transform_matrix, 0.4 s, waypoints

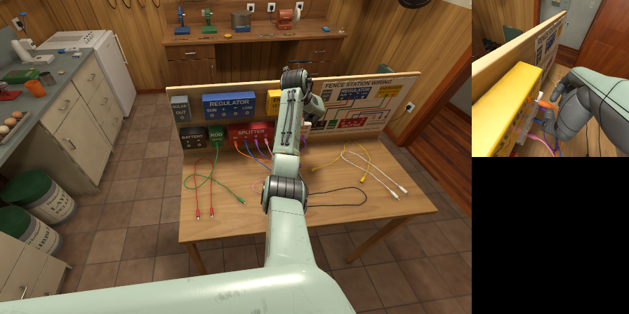R 389 745 258, -8 38 -92, 100 0 -8, 9, tips 22 37 129, 23 76 130, 8 52 89, -13 49 79. Base. Head 83 48. Camera 39 79 791, 8 66 -74, 99 -12 0
matrix: 0.032 0.997 -0.077 0.389 0.925 -0.001 0.381 0.745 0.379 -0.083 -0.922 0.258; gripper: 0.009; thumb: 0.022 0.037 0.129; index: 0.023 0.076 0.130; middle: 0.008 0.052 0.089; ring: -0.013 0.049 0.079
base: 0.000 0.000 0.000
head: 1.452 0.839

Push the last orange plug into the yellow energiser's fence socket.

matrix: 0.033 0.996 -0.077 0.389 0.907 0.003 0.420 0.739 0.419 -0.084 -0.904 0.256; middle: 0.008 0.053 0.089
